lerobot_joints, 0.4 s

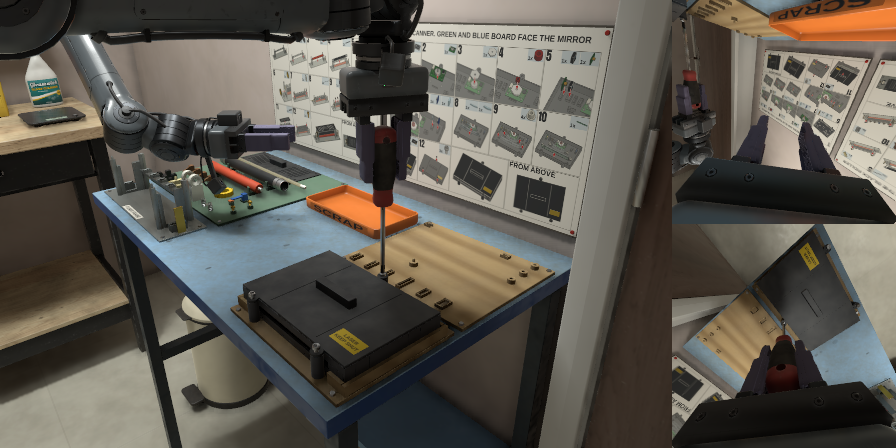R joints -28 -2 3 122 -9 -94 -57, 267 -244 185, 0 0 -100, -89 46 0, 32. L joints 7 33 -90 76 52 28 40, 317 53 162, 70 -71 0, 71 70 0, 44. Torso joints 729. Base. Camera -147 -679 385, 56 72 -41, 78 -62 -3
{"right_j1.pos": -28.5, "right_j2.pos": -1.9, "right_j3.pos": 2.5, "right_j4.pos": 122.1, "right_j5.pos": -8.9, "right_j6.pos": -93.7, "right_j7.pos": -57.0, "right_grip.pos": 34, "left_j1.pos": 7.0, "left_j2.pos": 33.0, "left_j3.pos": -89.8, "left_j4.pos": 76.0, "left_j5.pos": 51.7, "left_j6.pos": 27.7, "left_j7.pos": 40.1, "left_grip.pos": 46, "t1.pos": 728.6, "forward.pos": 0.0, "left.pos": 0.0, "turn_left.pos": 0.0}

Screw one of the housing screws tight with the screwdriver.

{"right_j1.pos": -28.7, "right_j2.pos": 3.9, "right_j3.pos": -5.2, "right_j4.pos": 122.3, "right_j5.pos": 11.8, "right_j6.pos": -93.4, "right_j7.pos": -14.9, "right_grip.pos": 0, "left_j1.pos": 7.1, "left_j2.pos": 33.3, "left_j3.pos": -90.0, "left_j4.pos": 76.6, "left_j5.pos": 51.7, "left_j6.pos": 27.4, "left_j7.pos": 39.9, "left_grip.pos": 46, "t1.pos": 726.9, "forward.pos": 0.0, "left.pos": 0.0, "turn_left.pos": 0.0}
